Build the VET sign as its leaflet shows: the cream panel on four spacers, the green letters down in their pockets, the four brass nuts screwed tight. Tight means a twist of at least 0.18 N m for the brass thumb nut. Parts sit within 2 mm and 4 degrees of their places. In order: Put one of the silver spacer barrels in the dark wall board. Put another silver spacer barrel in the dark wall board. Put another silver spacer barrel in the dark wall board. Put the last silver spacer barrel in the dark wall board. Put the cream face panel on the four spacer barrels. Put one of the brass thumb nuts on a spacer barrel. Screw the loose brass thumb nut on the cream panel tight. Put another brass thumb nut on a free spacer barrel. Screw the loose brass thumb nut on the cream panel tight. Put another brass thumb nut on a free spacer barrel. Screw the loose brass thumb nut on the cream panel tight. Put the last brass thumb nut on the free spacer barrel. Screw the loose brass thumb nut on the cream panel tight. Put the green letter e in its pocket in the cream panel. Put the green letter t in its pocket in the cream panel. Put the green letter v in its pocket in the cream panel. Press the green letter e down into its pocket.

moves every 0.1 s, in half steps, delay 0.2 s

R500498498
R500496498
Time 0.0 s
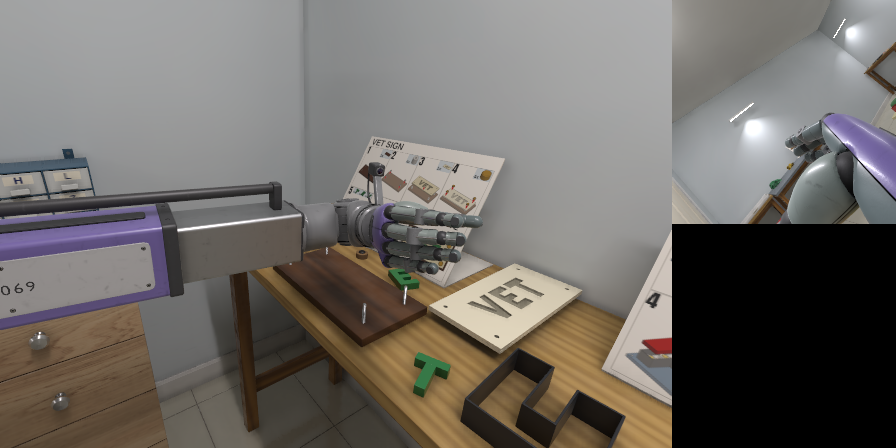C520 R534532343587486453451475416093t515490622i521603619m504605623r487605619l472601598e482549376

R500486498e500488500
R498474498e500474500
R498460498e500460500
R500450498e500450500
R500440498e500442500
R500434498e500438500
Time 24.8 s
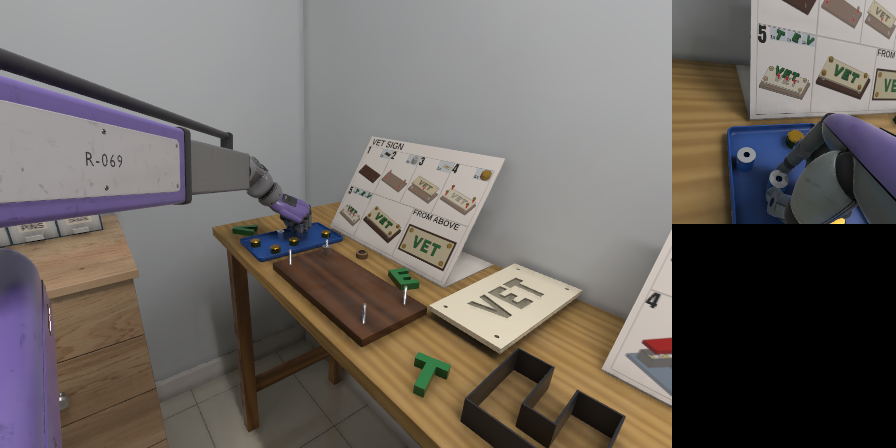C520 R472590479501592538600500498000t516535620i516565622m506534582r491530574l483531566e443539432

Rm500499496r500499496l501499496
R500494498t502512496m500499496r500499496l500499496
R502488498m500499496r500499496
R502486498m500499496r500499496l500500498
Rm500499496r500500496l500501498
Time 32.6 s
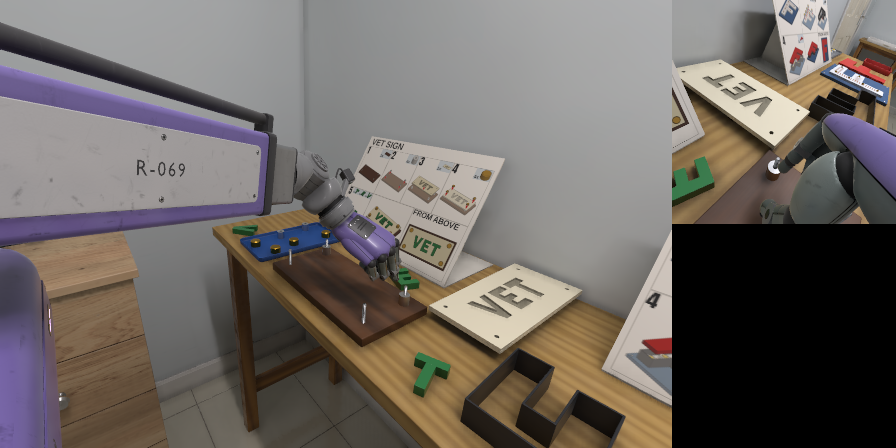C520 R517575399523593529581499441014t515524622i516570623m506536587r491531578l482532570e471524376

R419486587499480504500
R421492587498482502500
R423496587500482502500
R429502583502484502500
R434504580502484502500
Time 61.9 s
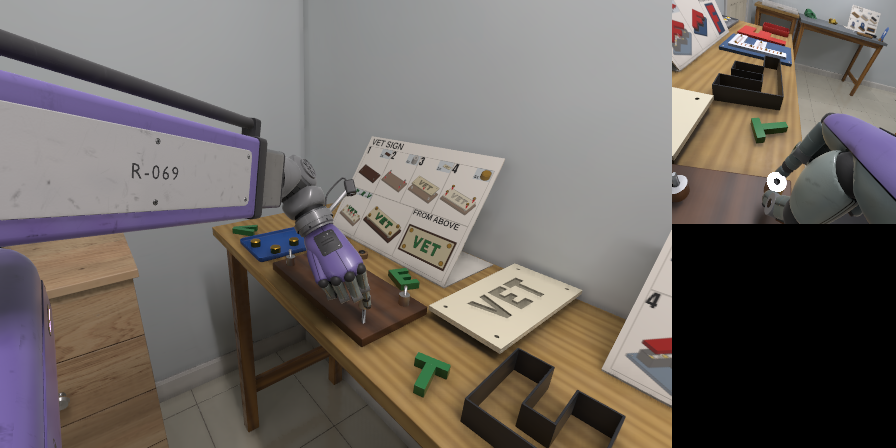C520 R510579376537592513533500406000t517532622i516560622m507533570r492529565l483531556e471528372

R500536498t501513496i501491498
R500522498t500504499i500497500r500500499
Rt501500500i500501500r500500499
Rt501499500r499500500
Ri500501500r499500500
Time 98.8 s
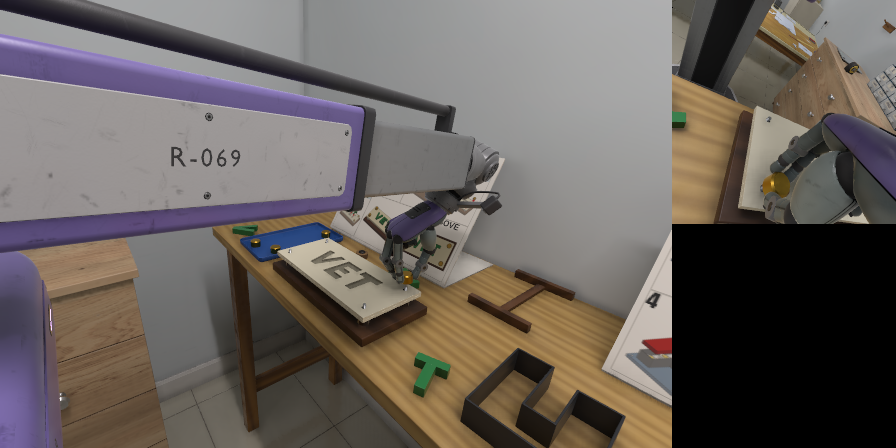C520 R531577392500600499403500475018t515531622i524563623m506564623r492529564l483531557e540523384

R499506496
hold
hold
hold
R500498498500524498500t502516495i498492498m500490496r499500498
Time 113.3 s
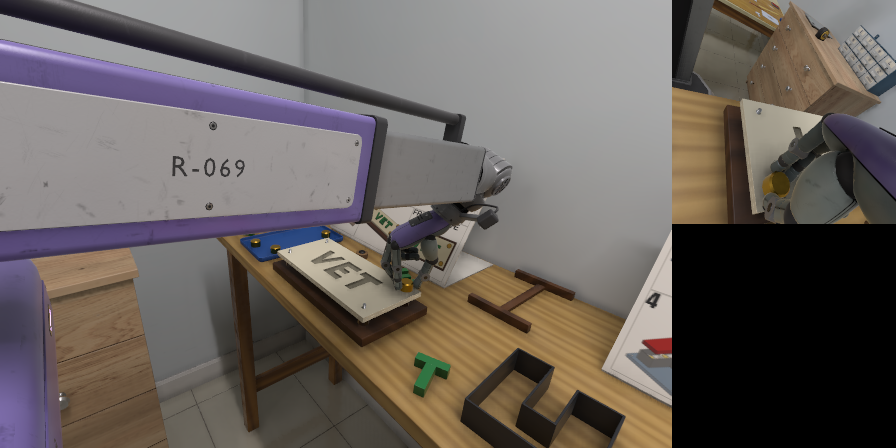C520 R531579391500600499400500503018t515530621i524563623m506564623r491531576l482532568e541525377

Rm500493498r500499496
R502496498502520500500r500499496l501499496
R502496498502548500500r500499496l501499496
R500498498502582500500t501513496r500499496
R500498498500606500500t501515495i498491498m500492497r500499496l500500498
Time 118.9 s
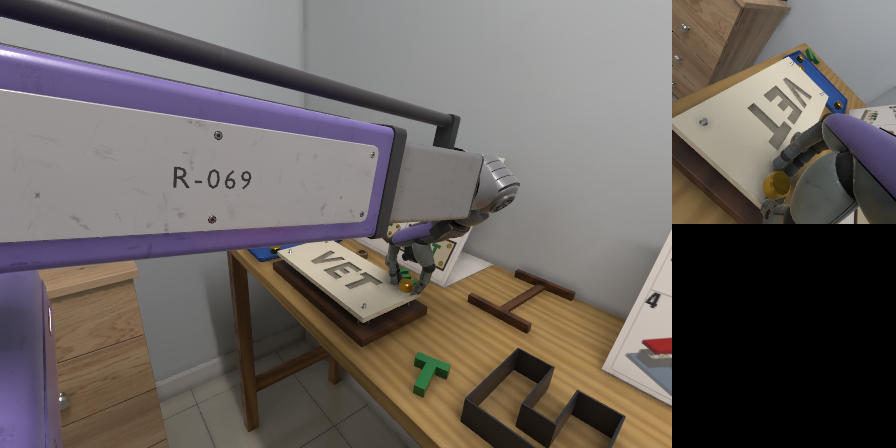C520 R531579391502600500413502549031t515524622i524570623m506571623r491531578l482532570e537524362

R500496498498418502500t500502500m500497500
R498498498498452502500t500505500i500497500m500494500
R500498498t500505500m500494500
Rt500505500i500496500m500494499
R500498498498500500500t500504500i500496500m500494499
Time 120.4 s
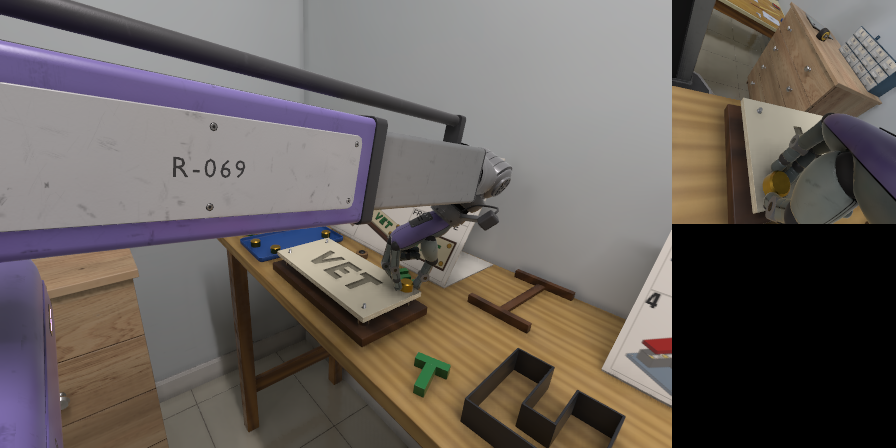C520 R531579392500600499400500505018t515531622i524564623m506563623r492530573l483531564e542525377

R499496496502598498500t502515495i499493498m500492497r500499496l500499496
R500496498502618498500t502517494i499492498m500491497r500499496
R500496498502624498500t502519494i499492498m500490497r500499496l500500498
R500496498502626498500t502519493r500500496l500501498
R499496496502626498500r500500496
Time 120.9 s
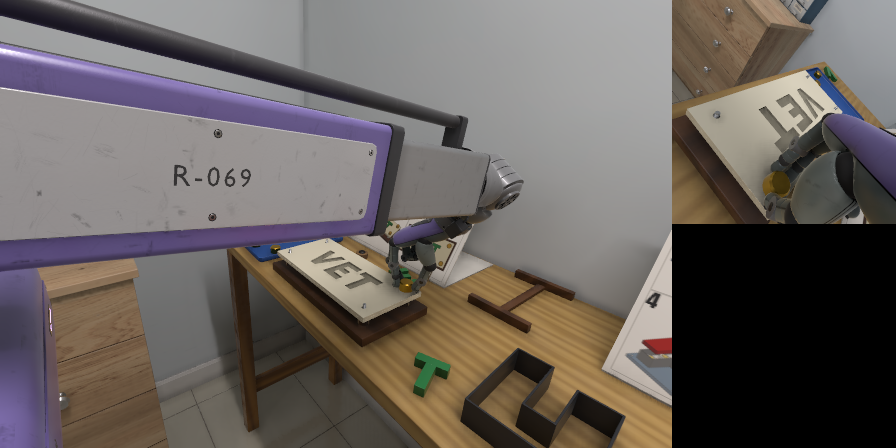C520 R531579392500600498443502582017t514531622i524564623m506563623r492528568l483530558e534524358

R499496496504626497500
R500496498504624497500
R500496498501620496500r500500497
R500496498501614496500
R500496498501608496500
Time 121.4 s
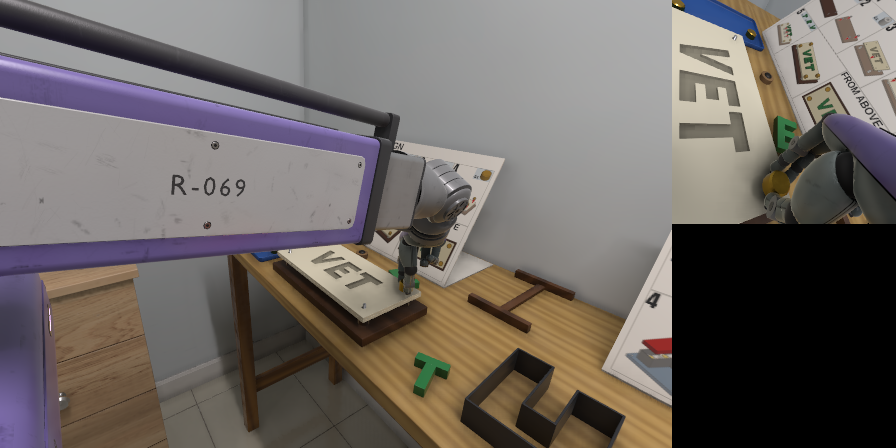C520 R531580391499600498532502595017t514531622i524564623m506563623r492528565l483531557e509523347

R500496500501606496500
R500496500499604496500
R502496500499610496500
R502496500500616498500
R502496500500624498500t504518494i498491498
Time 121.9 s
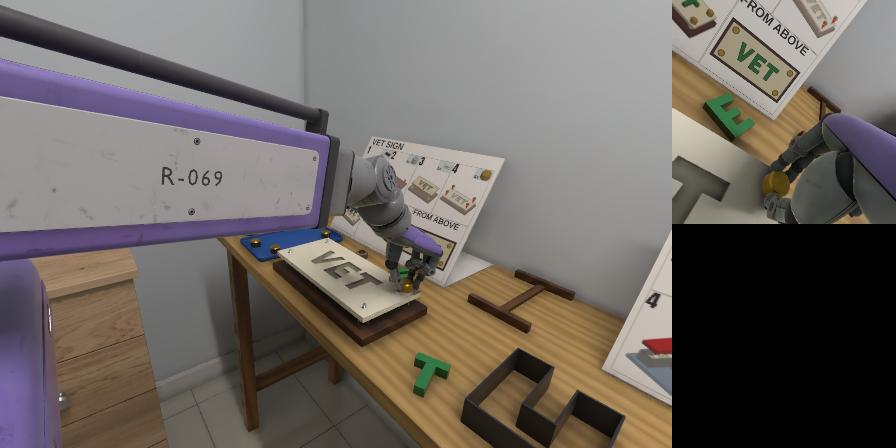C520 R531580391499600499594501533017t514531622i524564623m506563623r492528564l483531557e493524358

R502496500498626498500
R502496500497626496500
R502496500498624498500
R502496500498610498500
R504496497498588500500t503517494i499493498m500492497
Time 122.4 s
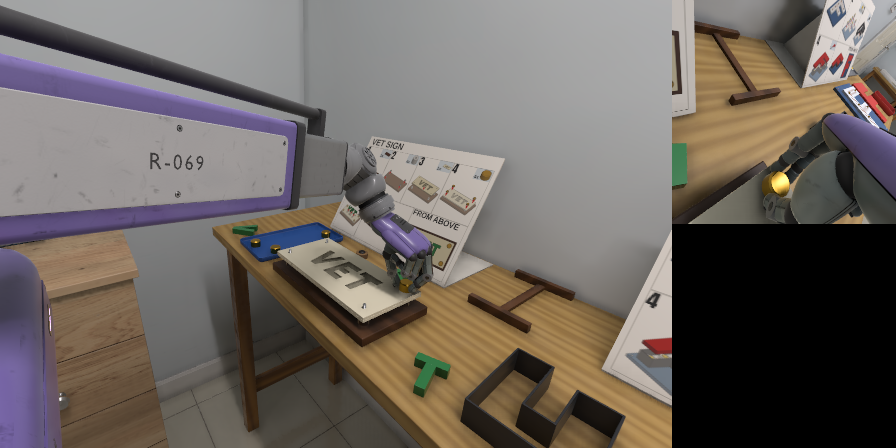C520 R531580391500600501576500435017t514530622i523563623m506562623r492528564l483531557e496525384

R504496497498558500500t501508498i500497500m500496499r500500499
Rt501500500i500501500m500501500r500500501l499500500
Rt501500500r499500500l499500500
Rt501500500i500501500r500500499l501500500
Rt501500500i500501500m500501500r500500499l501500500
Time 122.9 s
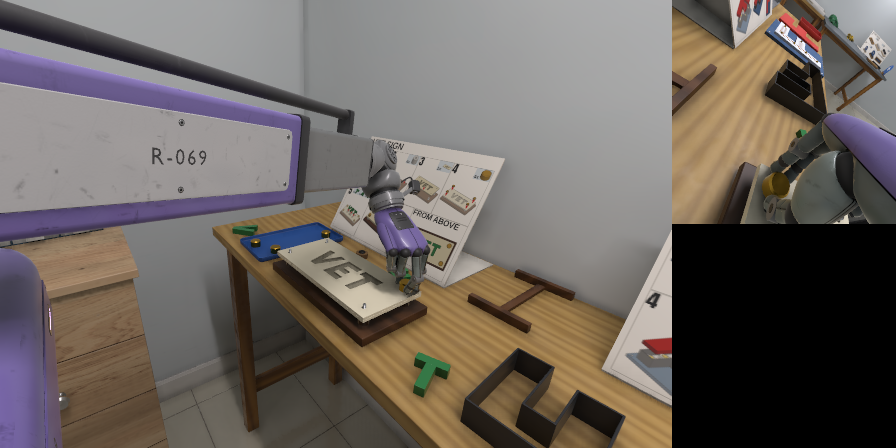C520 R531579391501600500542499409021t513528623i524564623m506564624r492528565l482531556e504525393

Rt501499500i500503500m500502500
Rt502496499i500506500m500507499r500500502l500500502
R500498498t502495499i500506500r500500503l500500505
Rt501497499i500503500r499502509l500501510
Rt500499500r499501507l500500506
Rt500501500l500501508
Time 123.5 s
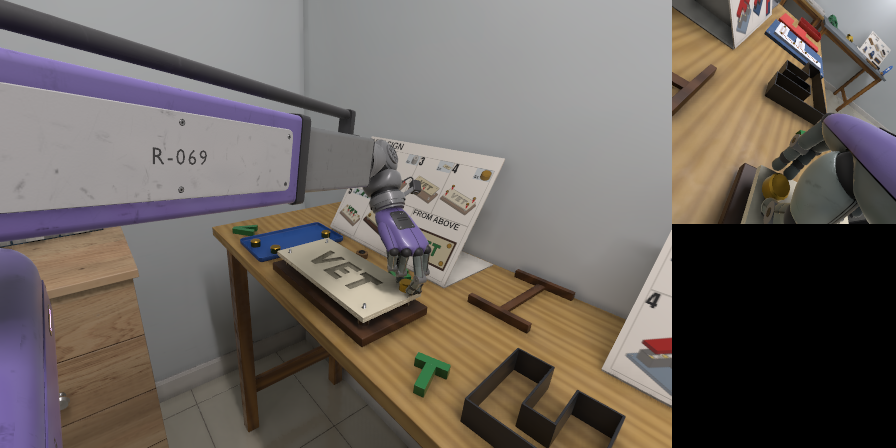C520 R532579391500600499542499409031t515524622i524570623m506570623r492528567l482531559e504525394

Rr500501503l500501506
R500498498500482500500t500501500r500501503l500501506
R500498498500456500500r500501503
R500498498500424500500r500501502
R499498496500398502500
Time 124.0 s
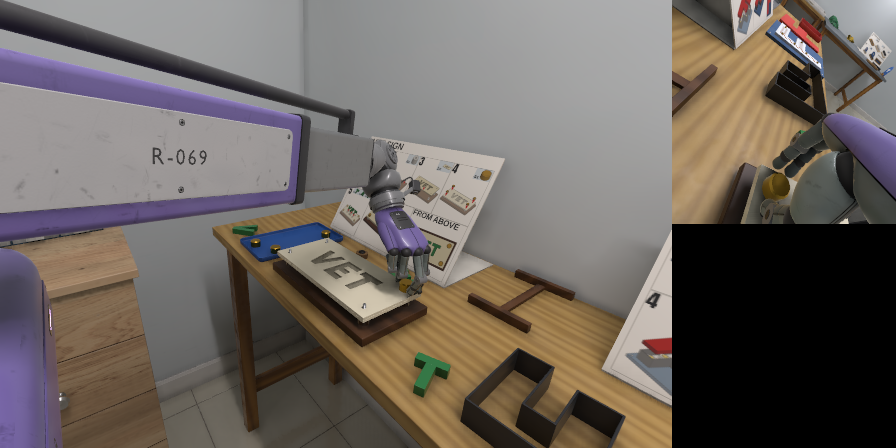C520 R532579392500600499549499413031t515524622i524570623m506571623r492530576l482532569e502525392

R499498496500380502500
R499498496502376500500
R499498496502374500500
R499498496502374500500
R501496496502380500500
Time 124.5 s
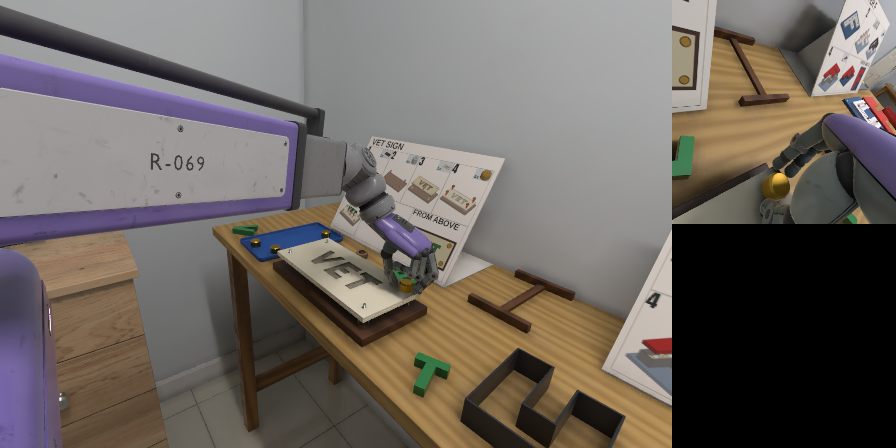C520 R531580392499600499599500483031t515524622i524570623m506571623r492531578l482532570e491524369

R501496496504388499500
R502498498502394502500
R502498498502396502500
R504498497502396502500
R504496497504388501500
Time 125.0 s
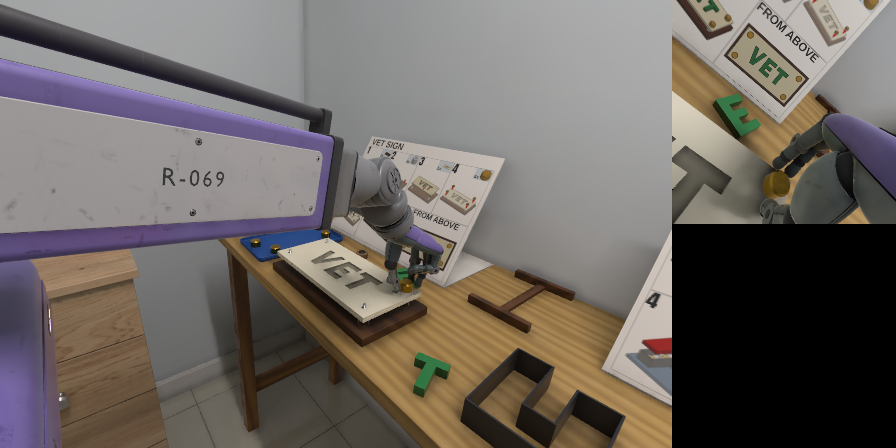C520 R531580391500600497570502571031t515524622i524570623m506571623r492531578l482532570e501523350

R502496498505380503500
R502496500503376504500
R502498500503374504500
R502498500501374504500
R502498498501374504500
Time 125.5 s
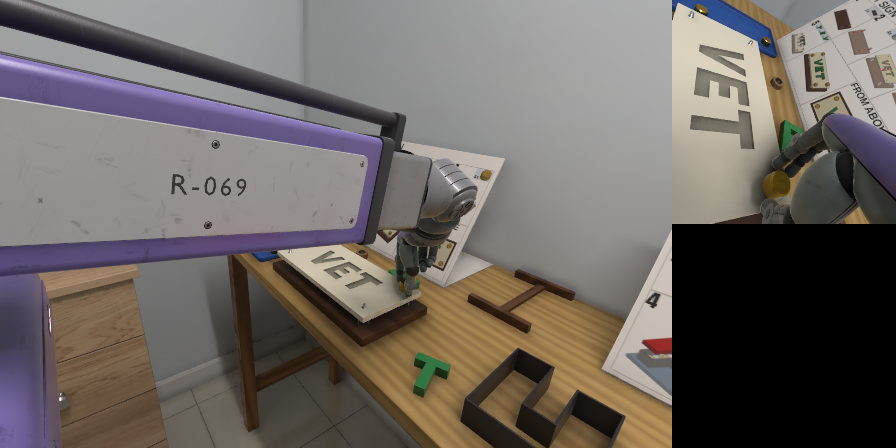C520 R531579391502600498481502598031t515524622i524570623m506571623r492531578l482532570e524524350

R502498498499374504500
R502498500499378504500
R502496500498394502500
R502496500498416502500t500501500i500497500m500499500
R500498498498450502500t500505500i500493500m500496500
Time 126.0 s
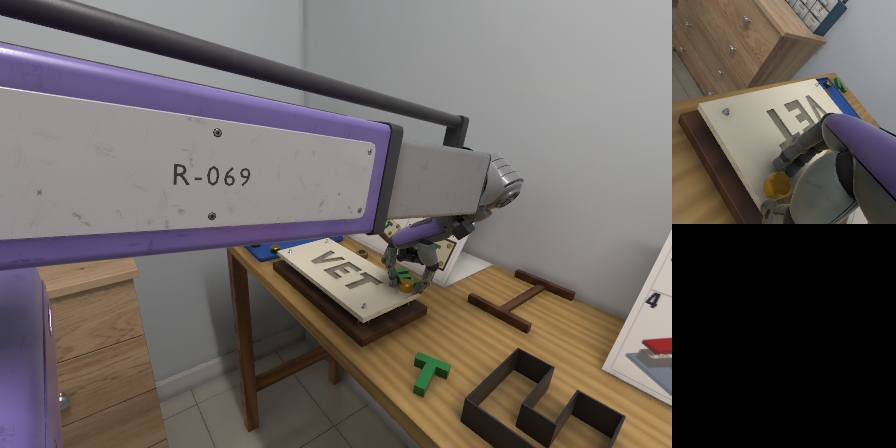C520 R531579391501600500406501533031t515524622i524570623m506571623r492531578l482532570e541525371

R500498498
Rt500505500i500493499m500496500
R500498498498500500500t500504500i500498500m500496500
Rt500499500m500496500
Rt500499500m500498500
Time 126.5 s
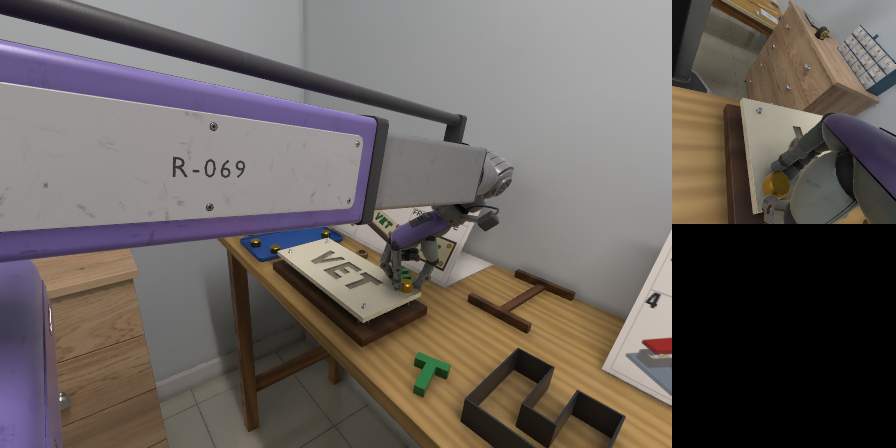C520 R531579391500600500400500504022t515529622i524564623m506567623r492531578l482532570e542525377

Rt500507498i499495499m500498499r500500499
Rt501513496i499492498m500495498r500499496l501500497
Rl502499496
Rt501513496m500495498r500499496
Rr500499496l502499496
R500496498500512500500i498492499m500494498r500499496l501499496
R500496498500536500500r500499496l501499496
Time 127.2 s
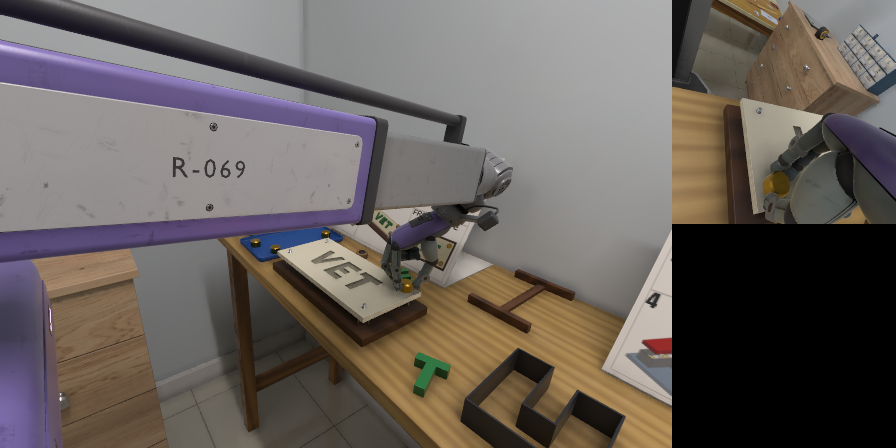C520 R531579392500600499400500504019t515530622i524564623m506565622r492530574l483531565e542525377

R500498498502566498500r500499496l501499496
R500498498502594498500t502513496r500499496l501500497
R500498498502616498500t502514495r500499496
R502498498502622500500t502516495i499491498m499494498r500499496l500501498
R502498498502622500500t503518493i499490497m499493497r500499496
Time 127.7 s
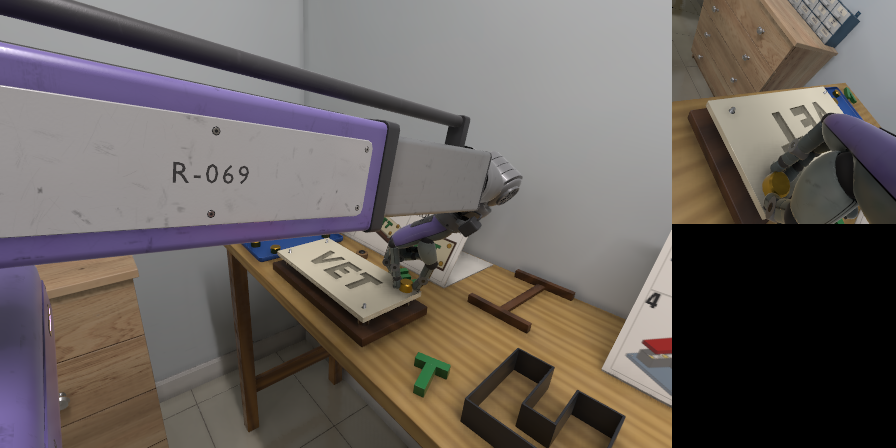C520 R531579391500600498427501568018t515530622i524563623m506564622r492529569l484530560e537525362

R502498498502624498500i498490498r500500496l500501499
R500498498502624498500t502517494l500501499
R500498498501624496500
R500498498501620496500
R500498498501610496500m500495498r500501497
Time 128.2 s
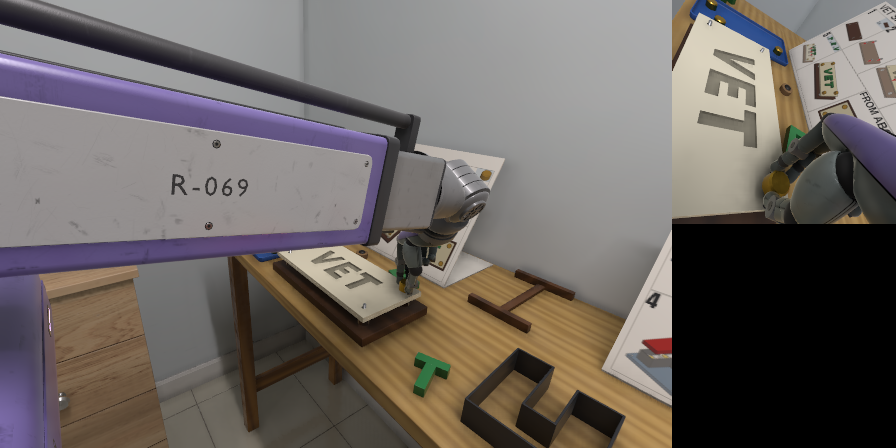C520 R531580391499600498512502599017t515531622i524563623m506563622r492528565l483531557e514524347

R500498498501602496500
R500498498500600498500
R500498498500602498500
R502498498500608498500
R502498498499616496500
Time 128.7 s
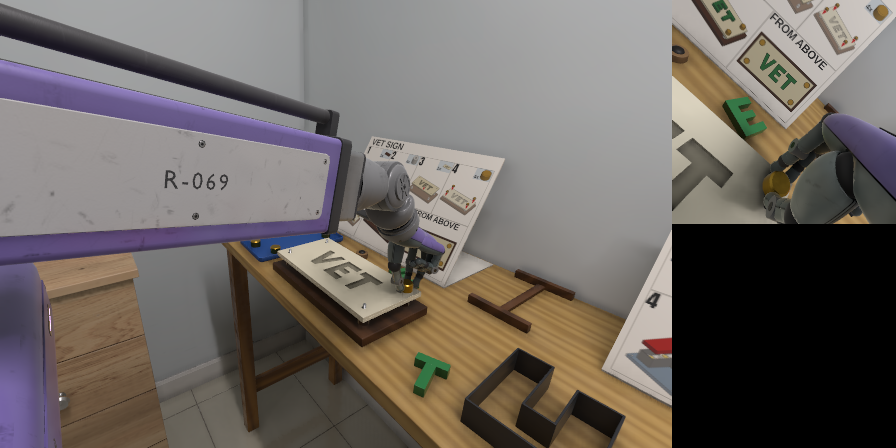C520 R531580391499600500584501554018t515531622i524563623m505564622r492529564l483531557e496524354

R502498498497622496500
R502498498498624498500
R502498498498626500500
R502496498498626500500
R502496498496616501500
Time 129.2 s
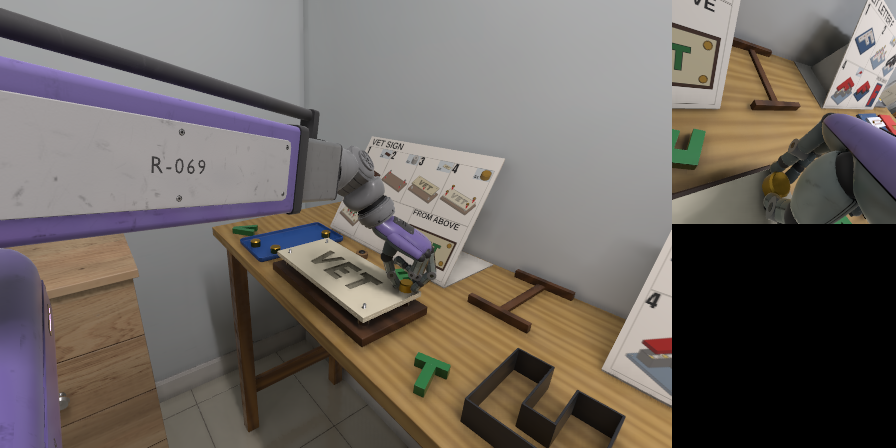C520 R531580392500600501591500458018t514530622i524562623m505563622r492529564l483531557e493525378

R502496498496594501500
R501496496496564503500t502509497i499495499m500498499r500500499
R499496496498532502500t501500500i500501500m500499500r500500501l499500500
Rt501500500m500501500r499500500l499500500
Rt501500500i500502500r500500499l501500500
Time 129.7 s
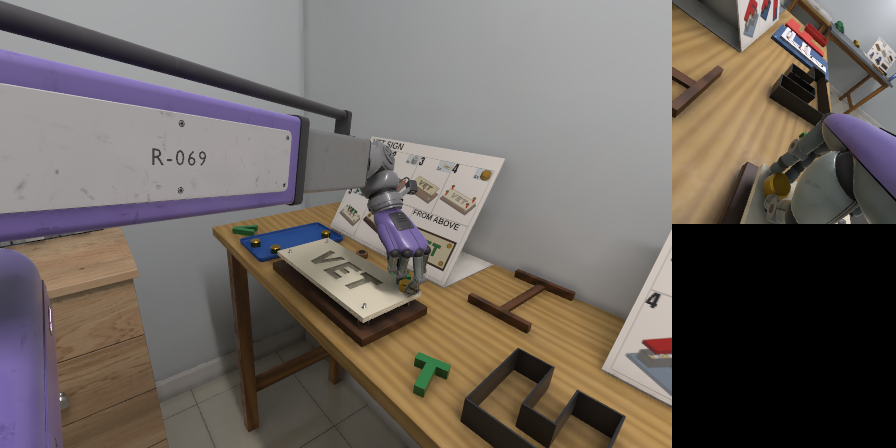C520 R532580392501600500543499410019t513529622i524562623m505563622r493529564l483531557e504525393

R500498498t501500500m500501500r500500499l501500500
Rt501500500i500501500m500501500
Rt501496500i500506500m500505500r500500501l500500501
Ri500507500m500506501r499501505l500499505
Rr499500506l500500509
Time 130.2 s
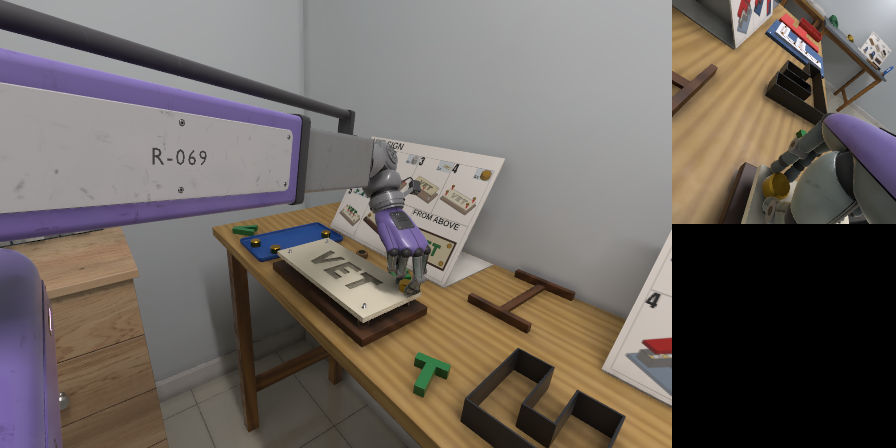C520 R532580391500600499543499410026t514526622i524567623m505567622r493529564l483531557e504525394

Rt501499500i500502500m501502501l500501510
R500498498500486500500t501501500m501500500r500500506l500501505
R500498498500464500500r500500505
R499498496500432500500r500501503l500501502
R499498496500404500500r499502504l500501505
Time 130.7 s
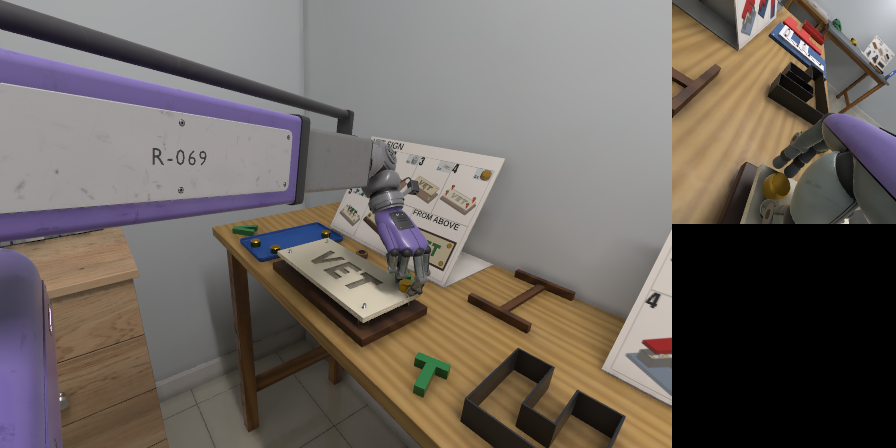C520 R532580392500600499551499414031t515524622i524571623m506570623r492529574l482531565e502525392

R499498496500388500500l500501505
R499498496500380500500
R501498496502378500500
R499498496502380502500
R500496498502382502500
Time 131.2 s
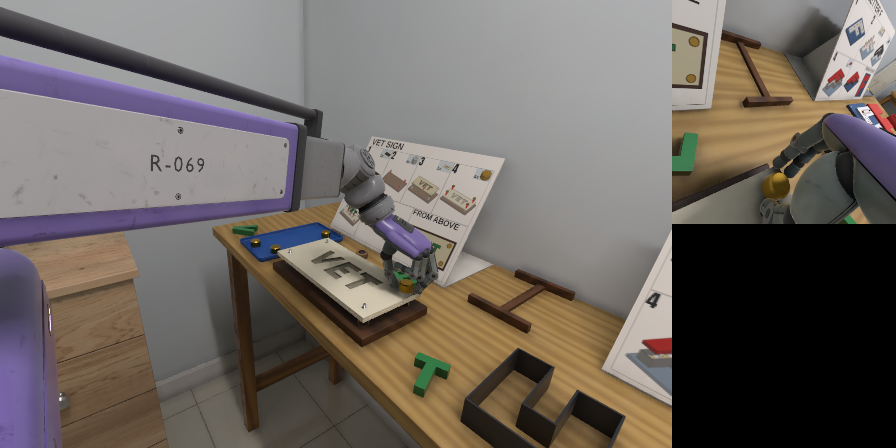C520 R531580391500600498599500488031t515525622i524571623m506570623r491531578l482532570e491524370

R500496498502388500500
R501498496504392499500
R501498496504396501500
R504498497502398502500
R504496497502394502500
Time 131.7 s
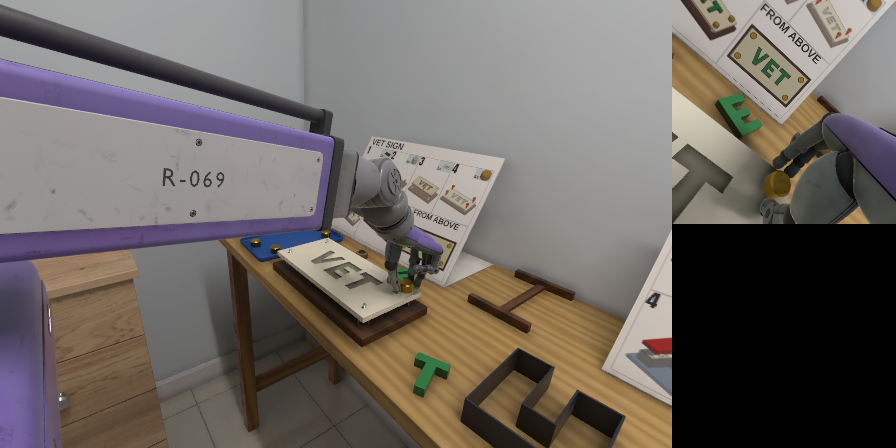C520 R531580391500600498562501578031t515525622i524571623m506570623r491531578l482532570e499524351

R504498497502386502500
R502498500503380504500
R502498500503378504500
R502496500501378504500
R502496500501380504500
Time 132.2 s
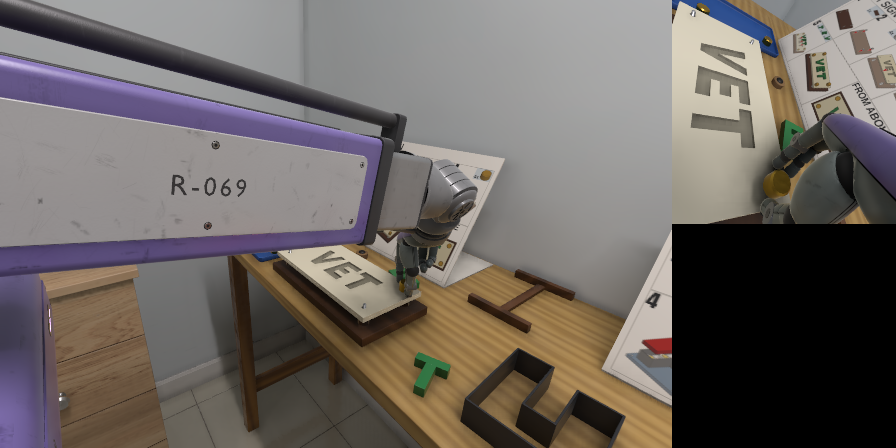C520 R531580391502600498480502598031t515525622i524571623m506570623r491531578l482532570e521524349

R502498500499378504500
R502498498499376504500
R502498498499378504500
R500496498499380504500
R500496500496396503500
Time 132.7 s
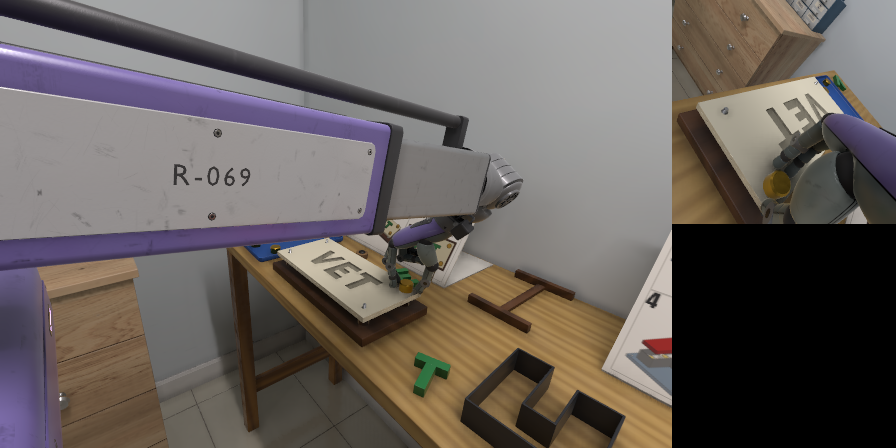C520 R531580391502600500406501534031t515525622i524571623m506570623r491531578l482532570e540525368

R500498500496418503500t500502500i500497500m500499500
R500498498498448500500t500505500i500494500m500496500
Rt500505500i500493500m500495500
R500498498498494500500t500505500i500493499m500495500
Rt500505500i500493499m500495500
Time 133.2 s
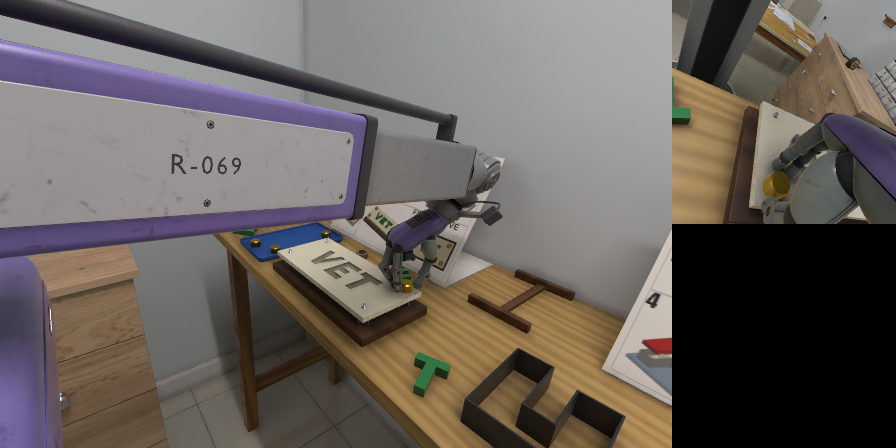C520 R532579391501600500403501475022t515529622i524565623m506566623r491531578l482532570e540525384

Rt500503499i500498500m500499500
Rt501509497i499495499m500496498r500499497l501500499
Rt501516494i498491498m499493497r501499496l501499496
Rt502518493i498489497m499491496l502499496
Rt502518493i498489497r500499496l502499496
Rr500499496l501500496
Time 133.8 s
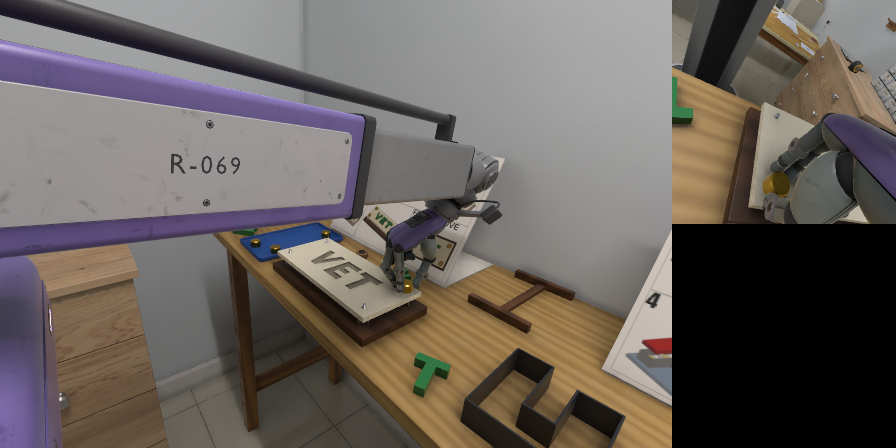C520 R532580392500600499403500475018t515531622i524564623m506565623r492531576l482532567e540525384

Rr500499496l501499496
Rt502516495i498490498m500493498r500499496l501499496
Rt501512496i499492498m500495498r500499496l501500496
R500496498500510500500i499491498r500499496l500500497
R500496498500534500500r500499496l500500498
R500496498502564500500r500499496l500500498
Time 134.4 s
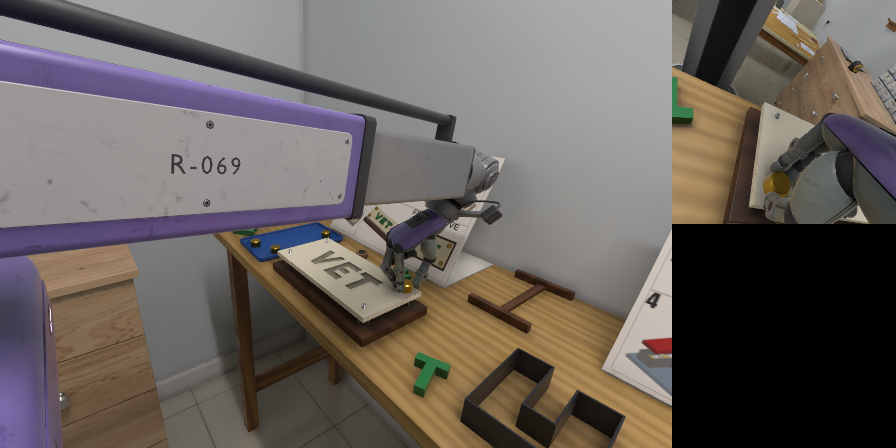C520 R532580391500600499403500475018t515531622i524564623m506564623r492529570l484531560e541525384

R499496496502594498500
R499496496502614498500
R500496498502622500500t502514495i498491498m500493498r500500497
R500496498502624500500t503516495i498490498
R500496498502626500500t503518493i497489497m500492497
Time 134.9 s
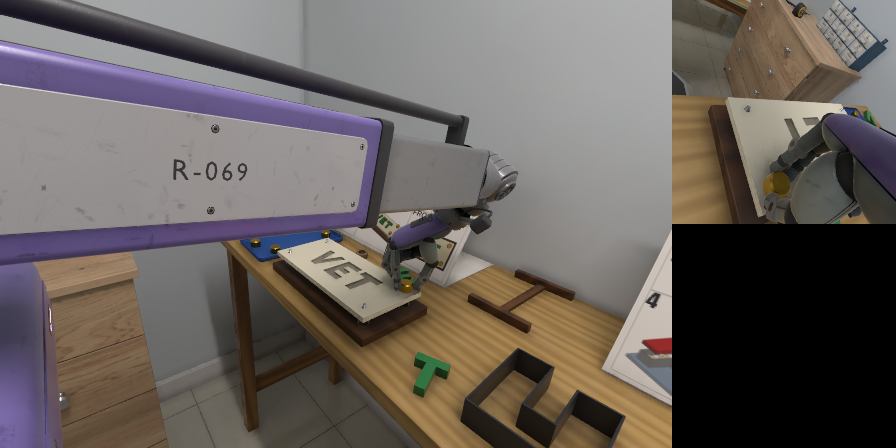C520 R531580391501600498414501551018t514530622i525563623m506564622r492528566l483531557e538525365

R500498498504626497500t503518494r500501498
R500498498504626497500
R500498498501622496500
R502496498501618496500
R502496498501614496500
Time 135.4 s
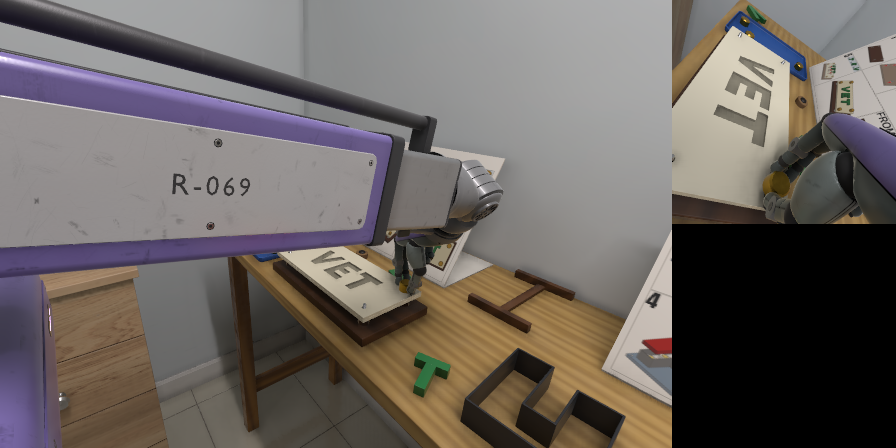C520 R531580391499600499492501600018t515531622i524563623m506563622r492529565l483531556e517524348

R500496498501608496500
R500498498501602496500
R500498498499604496500
R502498498499610496500
R502498498499614496500
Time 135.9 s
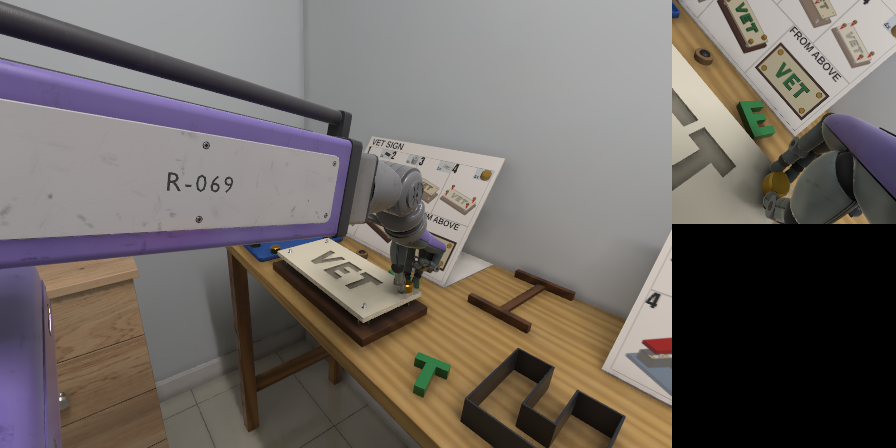C520 R531580391499600500580501560017t515531622i524564623m506564622r492529565l483531557e497524352

R502498498497620496500
R502498498497624496500
R504496497497626496500
R504496497498616498500
R502496498496596499500
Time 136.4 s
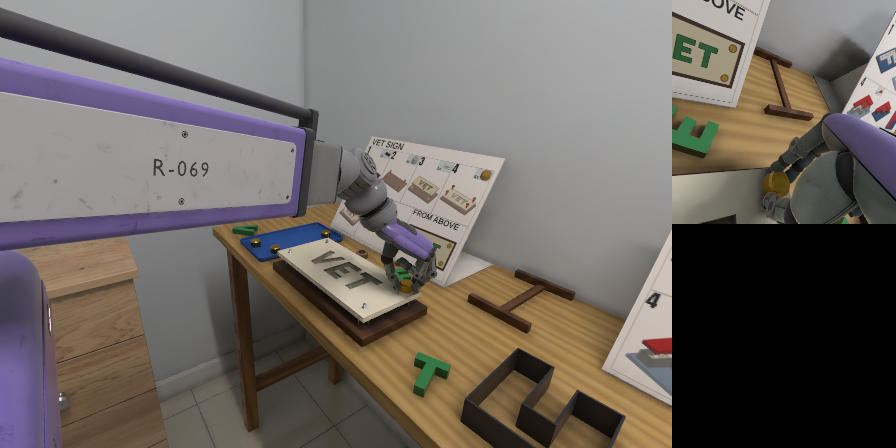C520 R531580391500600501593501464018t515531622i524563623m506563622r492529565l483531557e492524375

R502496498496568499500t501510497i499494499m500497499
R502496498496536501500t501501500i500499500m500499500r500500499
Rt501499500i500501500m500500499r500500501
Rm500500499r499500500
Rt502500500i500502500m500501500r500500499
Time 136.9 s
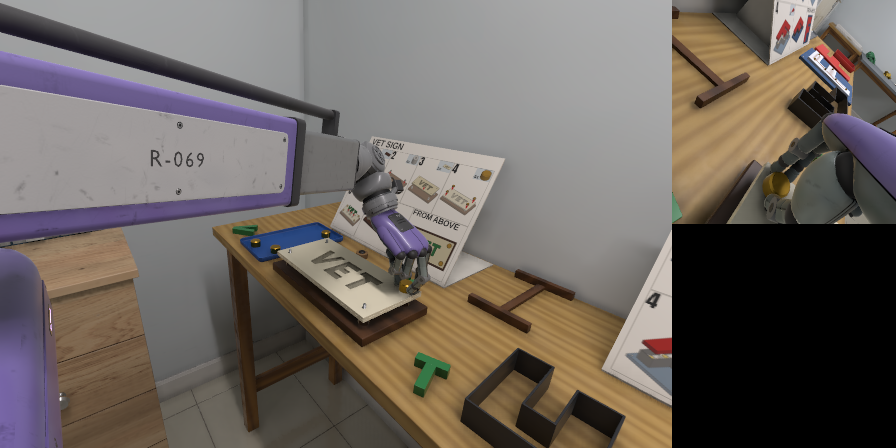C520 R531580392500600500565500424021t513528622i524564623m506564623r492529565l483531557e499525388

Rt501500500m500501500r500500499
Rt502497499i500505500m500504500
Rt501496499m500505500r499501505l499501504
Ri500504500r499501506l499500505
Rt500499500l499501509
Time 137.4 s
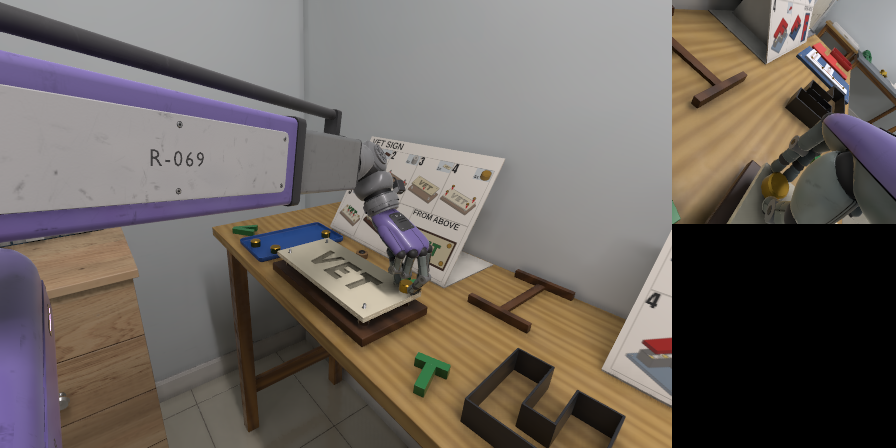C520 R531579391500600499565499424028t515525622i524568623m506568622r492529566l483531557e499525389

Rr500501503l500500505
Rr500501503l501500506
Rr500501503l500500505
Rr500501503l500501506
Rr500501503l500502504
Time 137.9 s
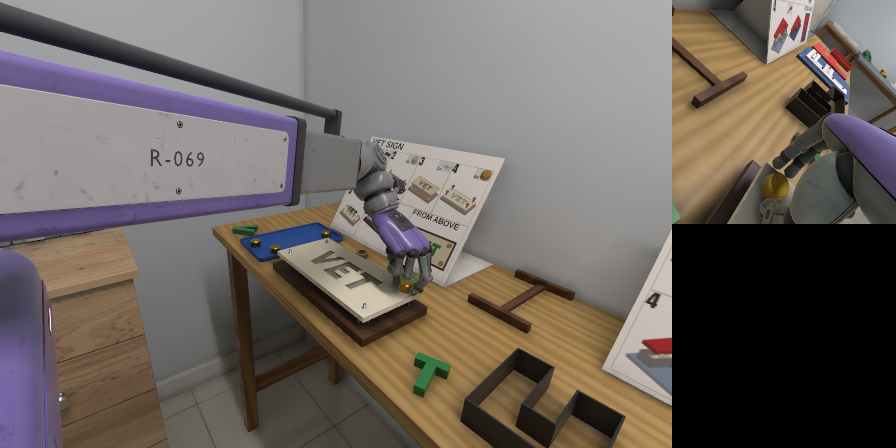C520 R531580392500600499565499424031t515524622i524570623m506570622r492530573l482531566e499525389

R500498498500498500500l500501502
R500500498502480500500r500500502l500501501
R500500498502456500500
R499498496502428500500
R500498498502406500500
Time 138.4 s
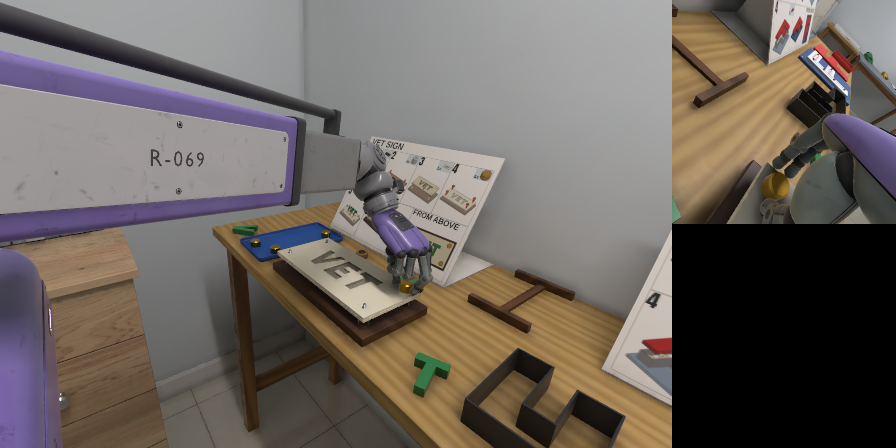C520 R531580392500600500571500430031t515524622i524570623m506570622r492531578l482532570e497525386

R499498496502392500500
R499498496500388500500
R499496496502388500500
R500498498502390500500
R499498496504392499500
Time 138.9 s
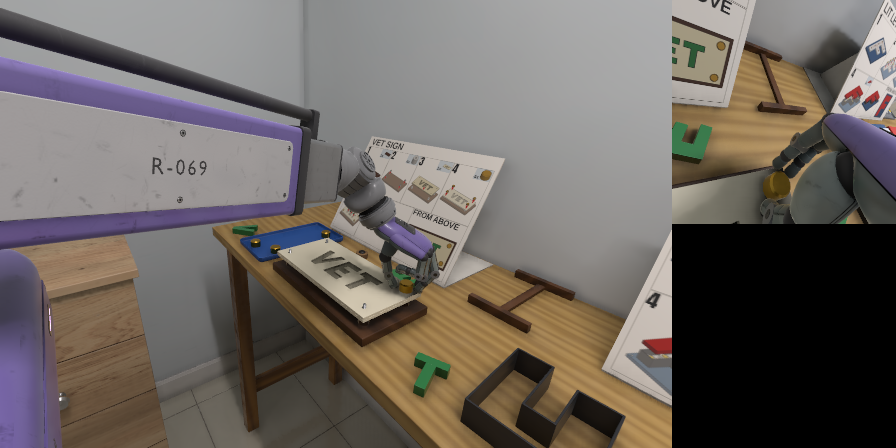C520 R531580392499600499599501514031t515524622i524570623m506570622r492531578l482532570e492524364

R502498498504396499500
R504496497504398499500
R504496497502398500500
R502496498502406500500
R502496498502420502500
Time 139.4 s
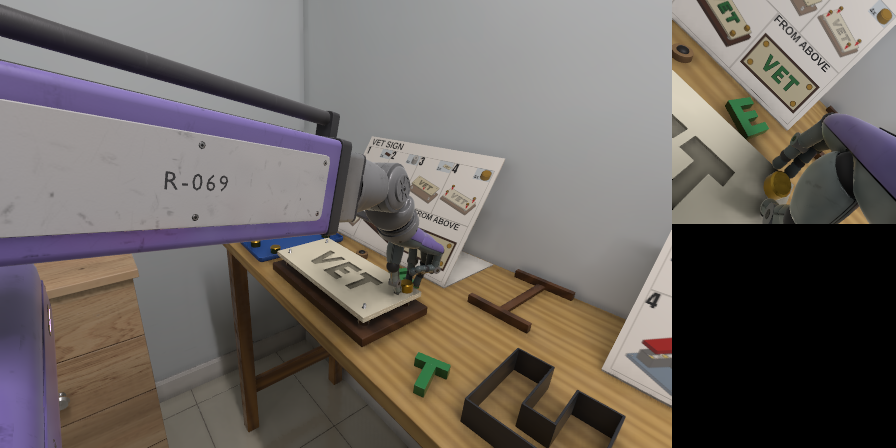C520 R531580392500600499560501580031t515524622i524570623m506570622r492531578l482532570e503524348

R500498500502444502500t500503500i500496500m500498500
R500498500502472502500t500507500i500494500m500494500
Rt500510500i500494500m500491500
Rt500504500i500494499m500496500
Rt500498499i500495499
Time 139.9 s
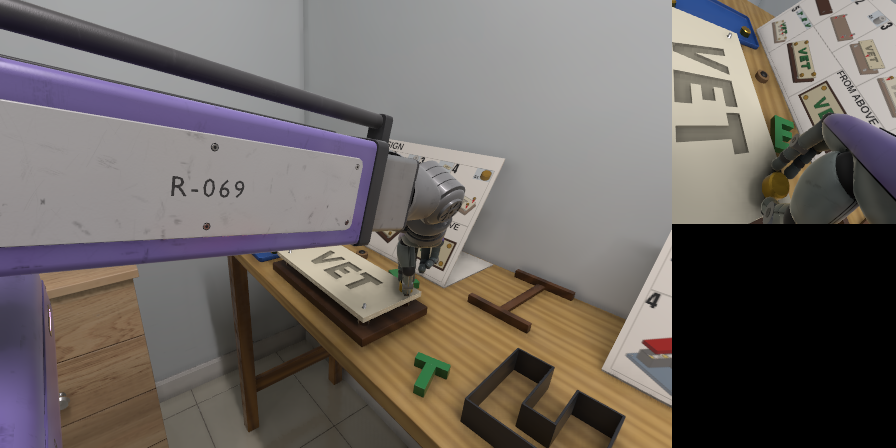C520 R531580392501600500515500599023t515528622i524566623m506566622r492531578l482532570e513524347

Rt502516494i499491498m500493497r500500498l501500499
Rt504532485i497485496m499485493r500499496l501499496
Rt504536483i497483495m499484492l502499496
Rt504532485i497485495m499486493r500499496l502499496
Rt505535482i497482494m500484492r500499496l502500496
Rt504532485i497484495m500486494r500499496l501499496
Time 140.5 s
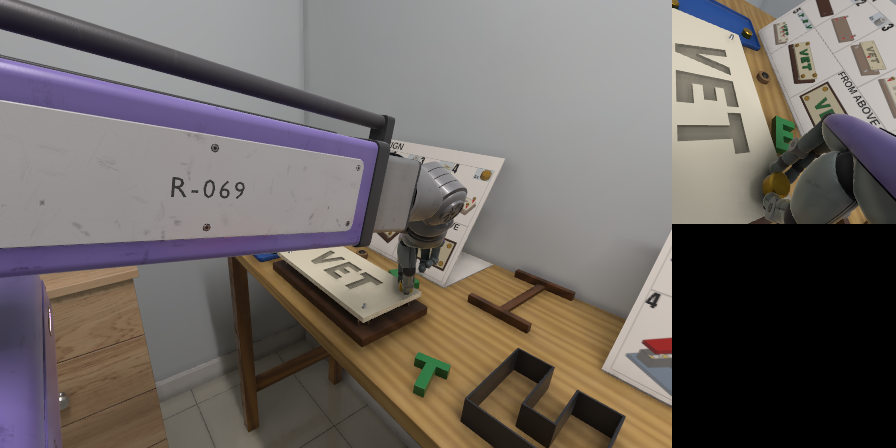C520 R531580392500600500515500599016t515531621i523562623m506563622r492530574l484531565e513524347

R502496498t503528487i498487496m500488494r500499496l501499496
R502496498500522500500t502526489i498488497m499489496r500499496l500499496
R502498498500560500500t502523490i499489497m499490496r500499496
R499498496500590500500t502521492i499490498m499491497r500499496l500500498
R500498498500600500500r500499496l500501498
R500498498500598500500t503517494i498491498m500491497l500500499
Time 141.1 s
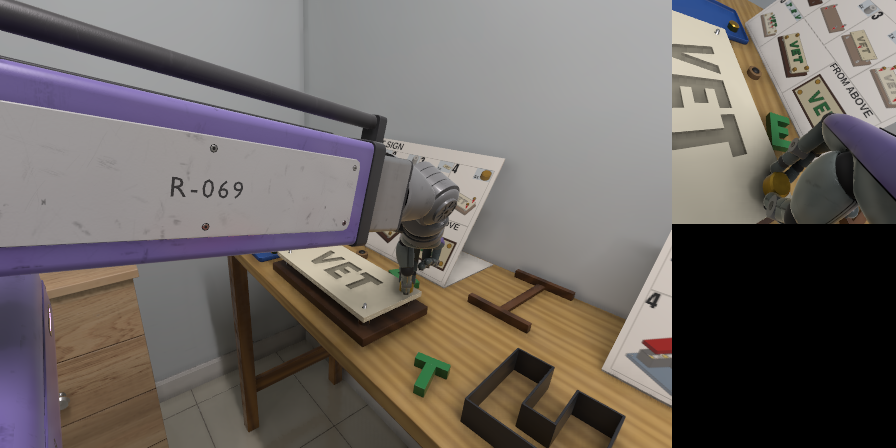C520 R531580392500600500539500592017t514531621i524562623m506563622r492529569l484530559e505524347

R500496498500568498500t502506498i499497499m500496498r500501500
R502496498t502499500i499501500m500500499r500501502l500500501
Ri499502500
Rt503499500m500500499r500500501l500500501
Ri500501500m500501500
